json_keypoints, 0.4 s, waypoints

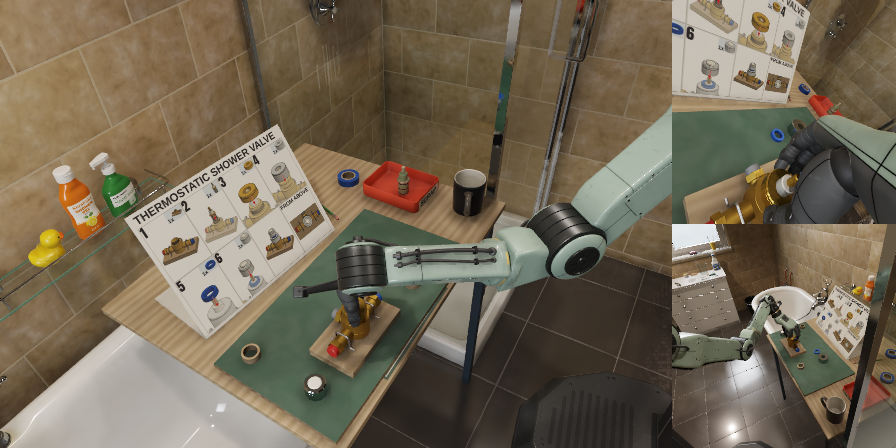R 641 291 919, 1 0 -100, 41 -91 0, 41, tips 19 24 149, 31 85 150, 8 85 150, -14 52 68. Camera 342 872 1691, 36 -67 -65, -91 -41 -9
{"arm": {"points": [639.5, 290.9, 1039.2, 628.3, 319.0, 919.1, 653.5, 263.2, 919.3], "thumb": [19.1, 24.5, 148.6], "index": [30.9, 84.7, 149.7], "middle": [8.0, 84.9, 150.2], "ring": [-13.6, 52.1, 67.6]}}

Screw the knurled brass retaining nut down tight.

{"arm": {"points": [639.7, 292.0, 1039.1, 626.5, 322.6, 919.0, 654.1, 261.2, 919.1], "thumb": [19.1, 20.9, 148.7], "index": [31.3, 88.8, 149.8], "middle": [8.1, 88.3, 150.4], "ring": [-13.6, 52.2, 67.6]}}
